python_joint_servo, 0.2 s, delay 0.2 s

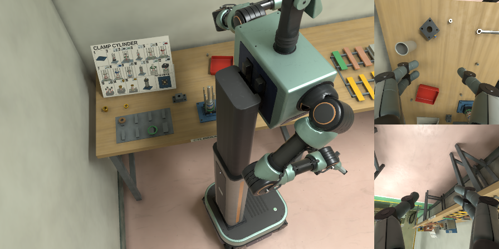R joints -46 -1 122 9 -46 -108, 284 -207 946, 51 12 -85, -23 97 0, 70, tips 0 -44 145, 12 43 147, -12 43 147. L joints -1 54 98 54 -94 81, 412 485 1067, 0 0 -100, -26 -97 1, 77, tips 0 51 146, 12 -43 147, -12 -43 147. Torso joints 943. Base. Camera -460 -598 2317, 15 53 -84, 92 -39 -9
right.servo_j([-0.796, -0.011, 2.136, 0.161, -0.803, -1.892])
right.gripper.move(0.070)
right.move_thumb(0.000, -0.044, 0.145)
right.move_index(0.012, 0.043, 0.147)
right.move_middle(-0.012, 0.043, 0.147)
left.servo_j([-0.025, 0.936, 1.710, 0.941, -1.633, 1.420])
left.gripper.move(0.077)
left.move_thumb(0.000, 0.051, 0.146)
left.move_index(0.012, -0.043, 0.147)
left.move_middle(-0.012, -0.043, 0.147)
torso.move(0.943)
base.move(0.000, 0.000, 0.000)

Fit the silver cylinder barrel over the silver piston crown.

right.move_thumb(0.000, -0.043, 0.145)
left.servo_j([0.138, 0.869, 1.399, 0.857, -1.595, 1.184])
left.gripper.move(0.071)
left.move_thumb(0.000, 0.047, 0.146)
left.move_index(0.012, -0.041, 0.147)
left.move_middle(-0.012, -0.041, 0.147)
